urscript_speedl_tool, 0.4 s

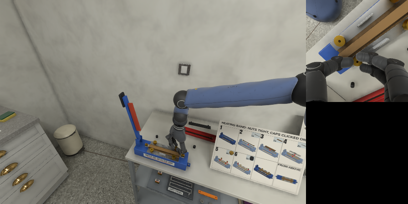R 141 679 525, 0 100 0, -48 0 88, 9, tips 0 -19 158, 15 7 159, -15 17 162. Camera 761, 0 54 84, 100 0 0

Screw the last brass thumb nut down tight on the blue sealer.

speedl(in_tool([0.001, -0.001, 0.001, 0.00, 0.00, 0.18]), a=5)
rq_move(255)
set_thumb([0.000, 0.000, 0.000])
set_index([0.000, -0.001, 0.004])
set_middle([0.000, 0.003, 0.002])
